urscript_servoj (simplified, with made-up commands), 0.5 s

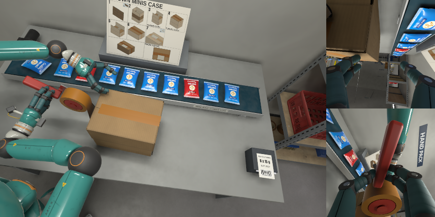R joints 121 5 -90 107 2 -101 121, 430 250 1051, 90 43 0, 10 -22 97, 17, tips 0 -17 145, 12 20 147, -12 13 145. L joints 102 77 -79 86 -35 37 36, 650 164 1013, 40 -76 -51, 87 48 -4, 90, tips 0 54 146, 12 -53 146, -12 -53 147. Torso joints 416. Base. Camera 392 -297 1745, 40 24 -88, 68 -72 11
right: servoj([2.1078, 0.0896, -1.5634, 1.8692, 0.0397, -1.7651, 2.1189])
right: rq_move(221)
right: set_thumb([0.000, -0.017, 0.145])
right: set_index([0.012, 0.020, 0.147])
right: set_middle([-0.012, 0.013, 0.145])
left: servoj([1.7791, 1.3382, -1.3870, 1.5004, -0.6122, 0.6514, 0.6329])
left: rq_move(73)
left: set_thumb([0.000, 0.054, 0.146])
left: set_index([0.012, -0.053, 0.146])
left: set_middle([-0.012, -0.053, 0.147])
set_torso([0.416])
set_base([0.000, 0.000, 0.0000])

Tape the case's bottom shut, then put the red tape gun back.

right: servoj([2.0825, 0.2355, -1.3325, 2.0586, 0.0078, -1.7426, 2.2807])
right: rq_move(252)
right: set_thumb([0.000, 0.012, 0.129])
right: set_index([0.012, -0.009, 0.134])
right: set_middle([-0.012, -0.005, 0.137])
left: servoj([1.7952, 1.3353, -1.4079, 1.5063, -0.6466, 0.6446, 0.6403])
left: rq_move(77)
left: set_thumb([0.000, 0.055, 0.146])
left: set_index([0.012, -0.048, 0.148])
left: set_middle([-0.012, -0.053, 0.146])
set_torso([0.417])
set_base([0.000, 0.000, 0.0002])
